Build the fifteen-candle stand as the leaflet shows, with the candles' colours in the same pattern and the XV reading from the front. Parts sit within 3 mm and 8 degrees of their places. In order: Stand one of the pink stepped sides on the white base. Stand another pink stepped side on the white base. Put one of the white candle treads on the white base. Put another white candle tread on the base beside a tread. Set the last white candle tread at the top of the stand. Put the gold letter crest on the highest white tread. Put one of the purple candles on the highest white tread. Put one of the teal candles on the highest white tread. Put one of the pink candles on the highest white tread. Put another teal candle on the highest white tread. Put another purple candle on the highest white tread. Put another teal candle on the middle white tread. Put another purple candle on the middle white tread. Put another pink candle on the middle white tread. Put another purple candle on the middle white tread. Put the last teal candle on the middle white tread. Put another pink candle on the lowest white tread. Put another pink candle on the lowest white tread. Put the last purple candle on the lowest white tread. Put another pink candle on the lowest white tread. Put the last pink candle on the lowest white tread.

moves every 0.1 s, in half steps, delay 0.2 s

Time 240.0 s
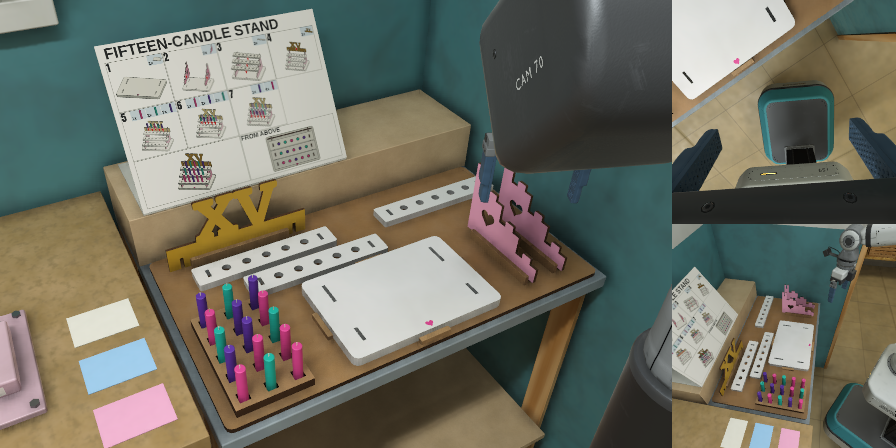C537 R565624427500600500600500499110e575543337

hold
B504500502
B513500506
B524500513
B533501521
B538501526
B539501528
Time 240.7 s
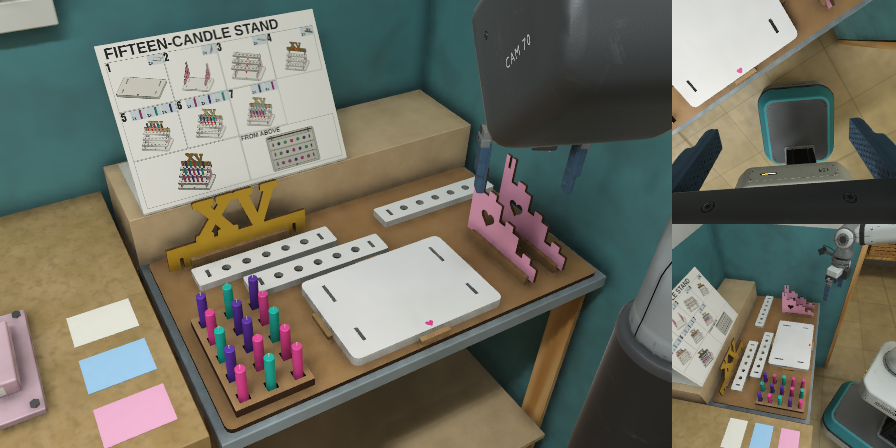C537 R564623435500600500600500500110e575543342

B536501526
R498500499 B527502522
B515502515
R501498496
hold
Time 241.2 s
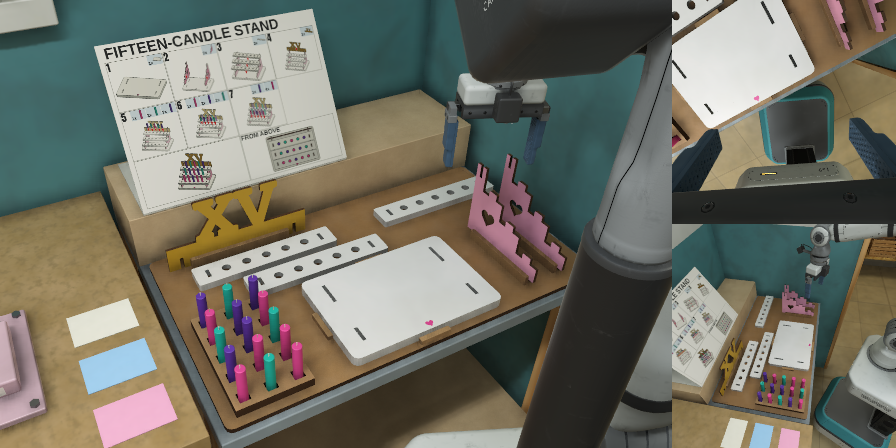C537 R555624451500600500600500508110e573543361

hold
hold
hold
R499500502500500500460 B500500500
R492500519506498499460
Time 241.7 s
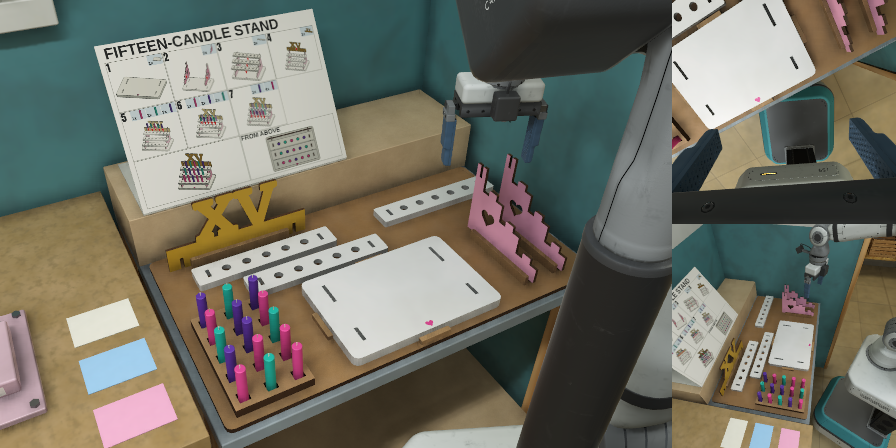C537 R555624452500600500600500508110e573543362

R486502540512494502460
R476502561519492502460
R469502576523490503460
R463502586526488503460
R461502592527488504460
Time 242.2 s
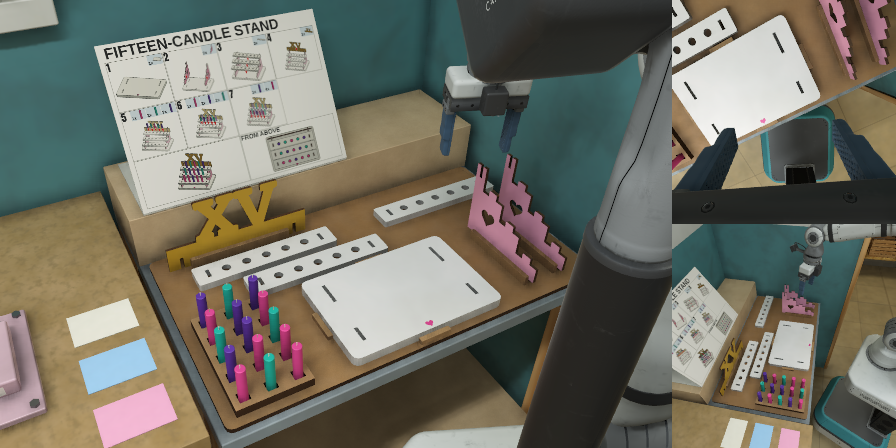C537 R550624464498599512599500513073e572544368

R463502593529488506467
R463502593529486506500
R461500592529486506500
R462500591528488507500
R466500580525490507500
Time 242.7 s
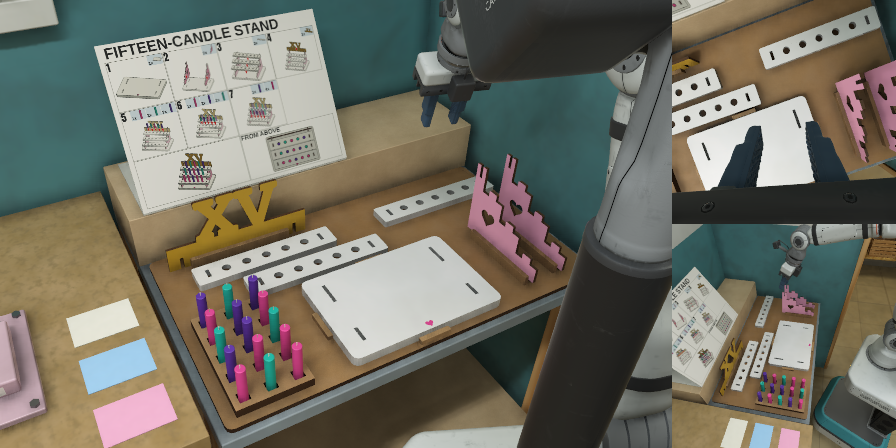C537 R541625486492594533597500524032e569546377

R473498565521492506500
R483498537515494504500
hold
R500498500
R500498500500500500500
